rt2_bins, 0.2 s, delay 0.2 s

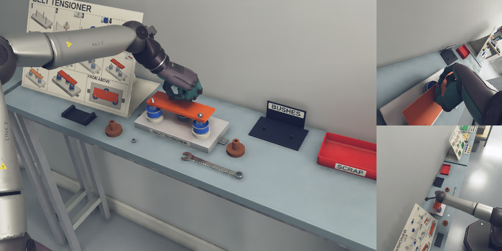R 660 1 957, 0 2 -100, 48 -88 -2, 2, tips 18 34 106, 20 58 108, 7 45 63, -10 42 57, -22 42 52. Base. Camera -100 -523 1641, 64 43 -64, 52 -85 -6

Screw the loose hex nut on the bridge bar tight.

0 128 128 128 128 129 102 255 128 128 128 128 128 128 128 128 128 128 128 128 128 128 128 128 128 128
